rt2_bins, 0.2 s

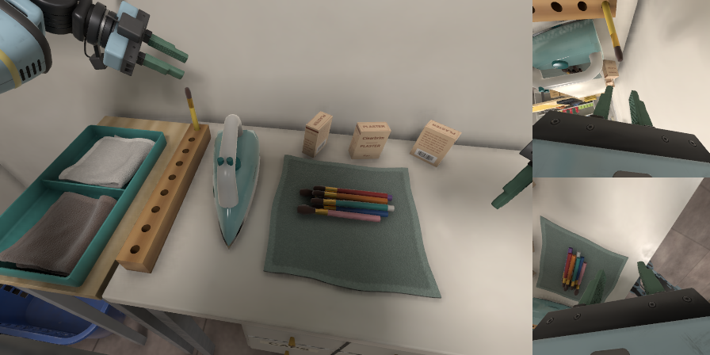R 420 -285 1011, 0 0 -100, -79 -62 0, 56. L 688 265 1040, 28 -78 -56, 91 2 42, 30. Base. Head 9 49. Camera 201 12 1282, 65 10 -75, 15 -99 0

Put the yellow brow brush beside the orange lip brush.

0 128 128 128 128 128 128 125 129 146 121 116 146 140 186 128 128 128 128 128
